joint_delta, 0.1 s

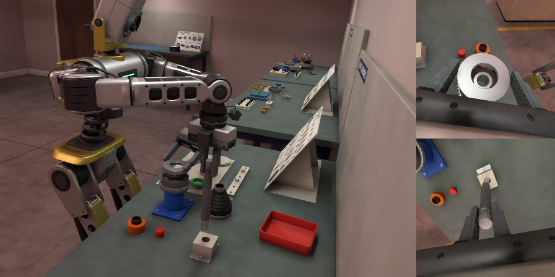R joints 102 45 -98 82 -82 92 -43, 512 -266 253, -1 0 -100, 98 -18 -1, 20. L joints 77 24 -95 97 -57 42 -61, 351 -105 170, -30 -76 -57, -93 37 0, 85. Torso joints 411. Base. Camera 745 -1009 632, -29 89 -35, 94 33 7

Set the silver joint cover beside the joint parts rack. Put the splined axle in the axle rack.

R478496495492487477494481 L500501500502500499500490 B500500500
